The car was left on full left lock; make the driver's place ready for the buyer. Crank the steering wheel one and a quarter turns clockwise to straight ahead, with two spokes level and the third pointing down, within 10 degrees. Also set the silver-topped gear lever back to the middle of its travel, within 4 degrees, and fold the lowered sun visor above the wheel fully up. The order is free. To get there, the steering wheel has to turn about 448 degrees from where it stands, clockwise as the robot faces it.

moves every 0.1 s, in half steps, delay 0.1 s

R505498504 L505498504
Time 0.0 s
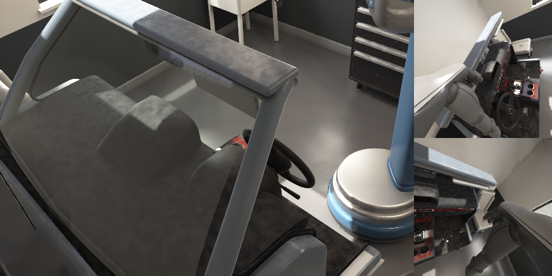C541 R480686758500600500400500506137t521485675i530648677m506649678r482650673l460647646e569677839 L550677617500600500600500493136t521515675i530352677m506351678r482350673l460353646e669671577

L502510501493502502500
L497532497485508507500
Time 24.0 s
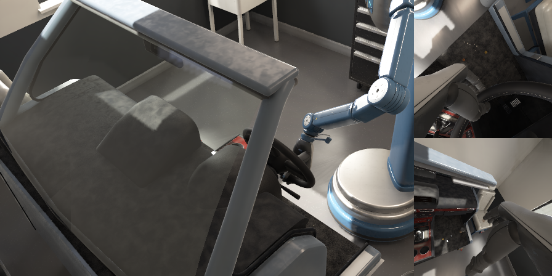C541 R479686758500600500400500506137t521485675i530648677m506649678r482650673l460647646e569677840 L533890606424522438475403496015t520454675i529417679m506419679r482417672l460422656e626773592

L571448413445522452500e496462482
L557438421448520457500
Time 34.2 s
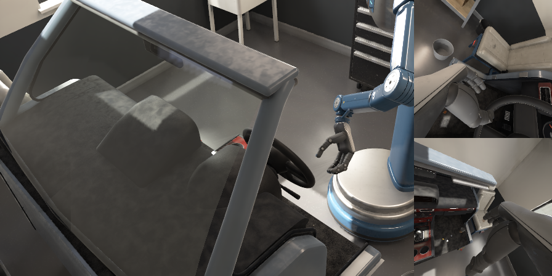C541 R480686759500600500400500506137t521485675i530648677m506649678r482650673l460647646e569677839 L573864602421526444444433548068t521478677i530389678m506389677r483388673l461386655e633758582

hold
L504496501
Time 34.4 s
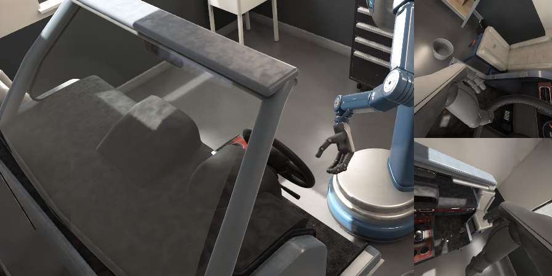C541 R480686758500600500400500506137t521485675i530648677m506649678r482650673l460647646e569677839 L572864603421526444444433549068t521478677i530389678m506389677r483388673l461386655e633758582

hold
L504496501
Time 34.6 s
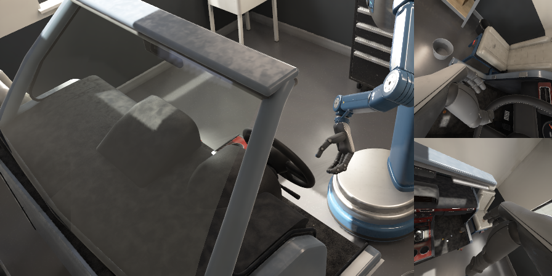C541 R480686758500600500400500506137t521485675i530648677m506649678r482650673l460647646e569677839 L572864603421526444444433549068t521478677i530389678m506389677r483388673l461386655e633758582

L504496501
hold
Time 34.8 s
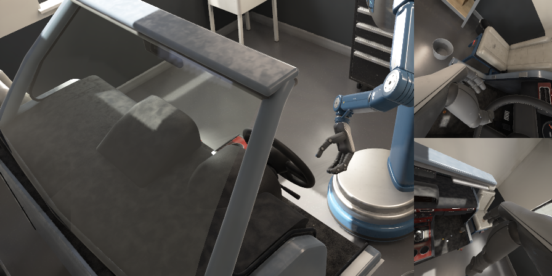C541 R480686758500600500400500506137t521485675i530648677m506649678r482650673l460647646e569677839 L573864603421526444444433549068t521478677i530389678m506389677r483388673l461386655e633758582

hold
hold
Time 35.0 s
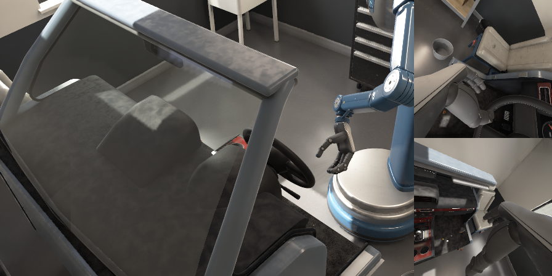C541 R480686759500600500400500506137t521485675i530648677m506649678r482650673l460647646e569677839 L573864602421526444444433549068t521478677i530389678m506389677r483388673l461386655e633758582

hold
hold
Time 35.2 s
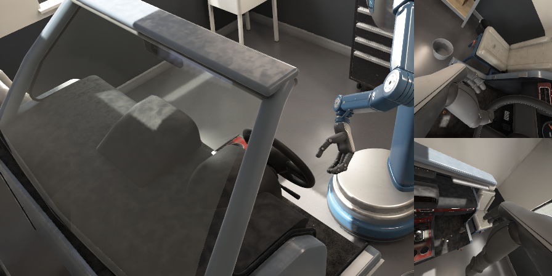C541 R480686758500600500400500506137t521485675i530648677m506649678r482650673l460647646e569677839 L573864602421526444444433549068t521478677i530389678m506389677r483388673l461386655e633758582

hold
hold
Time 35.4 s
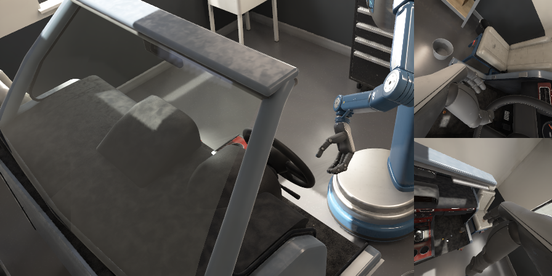C541 R480686758500600500400500506137t521485675i530648677m506649678r482650673l460647646e569677839 L573864602421526444444433549068t521478677i530389678m506389677r483388673l461386655e633758582

done
